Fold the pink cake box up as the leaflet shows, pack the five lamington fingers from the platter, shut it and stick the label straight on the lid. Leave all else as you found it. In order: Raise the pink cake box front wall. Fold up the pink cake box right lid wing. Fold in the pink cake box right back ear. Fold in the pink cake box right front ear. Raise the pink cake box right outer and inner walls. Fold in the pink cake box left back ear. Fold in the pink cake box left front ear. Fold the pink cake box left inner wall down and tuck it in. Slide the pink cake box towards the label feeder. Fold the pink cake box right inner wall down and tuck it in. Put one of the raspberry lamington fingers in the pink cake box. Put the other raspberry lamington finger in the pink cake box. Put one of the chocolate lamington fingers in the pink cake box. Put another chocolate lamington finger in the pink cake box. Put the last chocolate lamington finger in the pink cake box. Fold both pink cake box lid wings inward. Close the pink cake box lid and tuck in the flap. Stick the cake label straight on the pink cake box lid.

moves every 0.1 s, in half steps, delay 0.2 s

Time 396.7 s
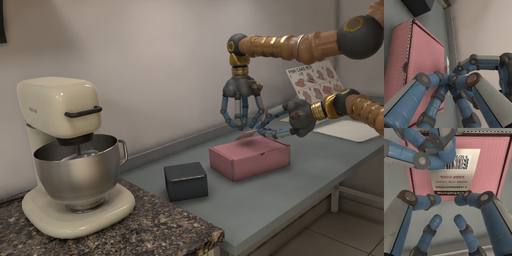C516 R540588556500600501406500533044t500468679i531500679m500531679r469500679e608514475 L554587534416534541451418469000t500510679i510500678m499491679r489501678e616555400

hold
Lr523499484
R502502500 L502502502498498502500
R502506500 L504506504
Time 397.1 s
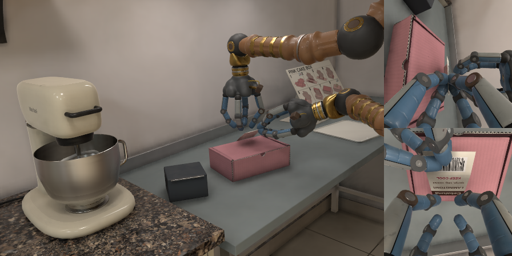C516 R540588556500600501406500533044t500468679i531500679m500531679r469500679e608514475 L555587534416535542451419469000t500510679i510500678m499491679r489501678e615555401

R502508502 L506508504500498502500
R502510502 L506508504500498502500
R502512500 L504508500
R502514498 L504508496
